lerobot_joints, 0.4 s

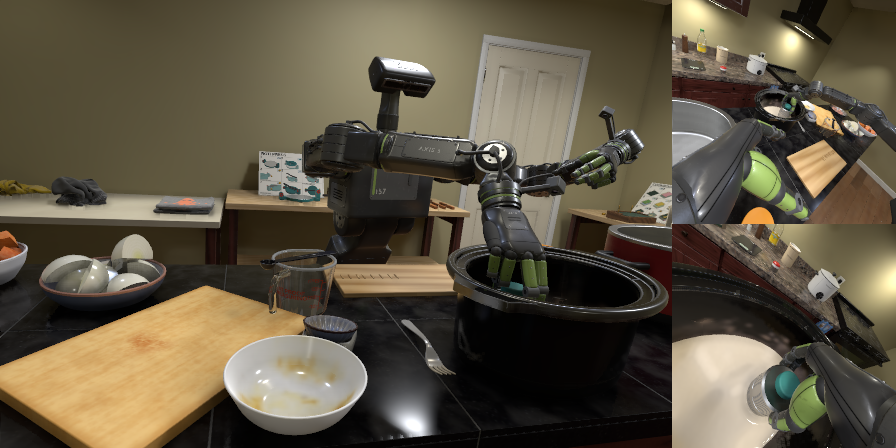R joints 99 17 -100 55 69 -71 65, 698 -153 99, 0 0 -100, 93 -37 0, 65, tips 9 7 124, 25 87 125, 6 88 125, -10 43 56, -22 41 51. L joints 73 68 -46 84 138 -82 15, 441 271 269, -43 -75 -50, -87 49 0, 96, tips 15 13 123, 23 -101 126, 6 -106 125, -9 -40 66, -21 -39 60. Torso joints 471. Base. Camera 1109 -658 325, -88 42 -22, 41 91 8
{"right_j1.pos": 99.3, "right_j2.pos": 16.9, "right_j3.pos": -100.1, "right_j4.pos": 55.0, "right_j5.pos": 68.6, "right_j6.pos": -70.9, "right_j7.pos": 64.8, "right_grip.pos": 68, "right_thumb_x.pos": 9.4, "right_thumb_y.pos": 7.3, "right_thumb_z.pos": 124.0, "right_index_x.pos": 24.8, "right_index_y.pos": 87.2, "right_index_z.pos": 125.3, "right_middle_x.pos": 6.2, "right_middle_y.pos": 87.6, "right_middle_z.pos": 125.1, "right_ring_x.pos": -10.3, "right_ring_y.pos": 43.1, "right_ring_z.pos": 56.0, "right_little_x.pos": -21.8, "right_little_y.pos": 41.3, "right_little_z.pos": 50.9, "left_j1.pos": 73.3, "left_j2.pos": 67.8, "left_j3.pos": -45.9, "left_j4.pos": 84.4, "left_j5.pos": 138.1, "left_j6.pos": -82.2, "left_j7.pos": 15.3, "left_grip.pos": 100, "left_thumb_x.pos": 14.8, "left_thumb_y.pos": 12.5, "left_thumb_z.pos": 122.9, "left_index_x.pos": 23.3, "left_index_y.pos": -101.5, "left_index_z.pos": 125.7, "left_middle_x.pos": 6.4, "left_middle_y.pos": -106.2, "left_middle_z.pos": 125.1, "left_ring_x.pos": -9.5, "left_ring_y.pos": -40.2, "left_ring_z.pos": 66.2, "left_little_x.pos": -20.9, "left_little_y.pos": -39.2, "left_little_z.pos": 59.5, "t1.pos": 471.4, "forward.pos": 0.0, "left.pos": 0.0, "turn_left.pos": 0.0}

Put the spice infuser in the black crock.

{"right_j1.pos": 97.8, "right_j2.pos": 16.9, "right_j3.pos": -100.2, "right_j4.pos": 55.0, "right_j5.pos": 67.5, "right_j6.pos": -69.7, "right_j7.pos": 65.7, "right_grip.pos": 52, "right_thumb_x.pos": 11.5, "right_thumb_y.pos": 32.2, "right_thumb_z.pos": 121.2, "right_index_x.pos": 22.9, "right_index_y.pos": 76.3, "right_index_z.pos": 124.6, "right_middle_x.pos": 6.4, "right_middle_y.pos": 74.3, "right_middle_z.pos": 122.7, "right_ring_x.pos": -10.6, "right_ring_y.pos": 42.7, "right_ring_z.pos": 55.6, "right_little_x.pos": -21.4, "right_little_y.pos": 41.3, "right_little_z.pos": 50.9, "left_j1.pos": 73.3, "left_j2.pos": 67.8, "left_j3.pos": -45.9, "left_j4.pos": 84.4, "left_j5.pos": 138.1, "left_j6.pos": -82.2, "left_j7.pos": 15.3, "left_grip.pos": 100, "left_thumb_x.pos": 14.9, "left_thumb_y.pos": 12.6, "left_thumb_z.pos": 123.2, "left_index_x.pos": 23.7, "left_index_y.pos": -105.7, "left_index_z.pos": 123.9, "left_middle_x.pos": 6.3, "left_middle_y.pos": -106.4, "left_middle_z.pos": 125.1, "left_ring_x.pos": -9.5, "left_ring_y.pos": -40.2, "left_ring_z.pos": 66.2, "left_little_x.pos": -20.7, "left_little_y.pos": -39.2, "left_little_z.pos": 59.7, "t1.pos": 471.5, "forward.pos": 0.0, "left.pos": 0.0, "turn_left.pos": 0.0}
